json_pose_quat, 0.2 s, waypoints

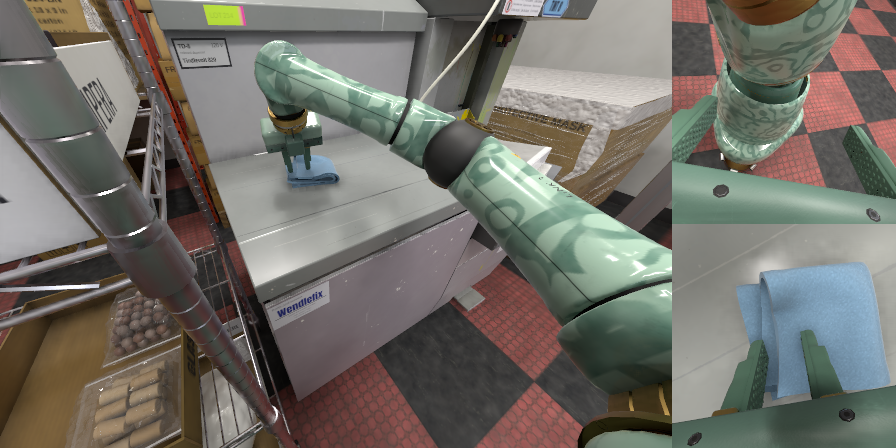R 754 -225 886, 37 -20 -91, -30 -95 8, 30. L 153 354 874, -38 -75 -53, -91 40 9, 110. Camera 271 -43 1123, 67 -39 -63, -51 -86 0
{"right": {"position": [0.754, -0.225, 0.886], "rotation": [0.074, 0.966, -0.141, 0.203], "gripper": 0.030}, "left": {"position": [0.153, 0.354, 0.874], "rotation": [0.424, 0.498, -0.720, 0.230], "gripper": 0.110}}

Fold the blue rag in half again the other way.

{"right": {"position": [0.753, -0.224, 0.879], "gripper": 0.023}}
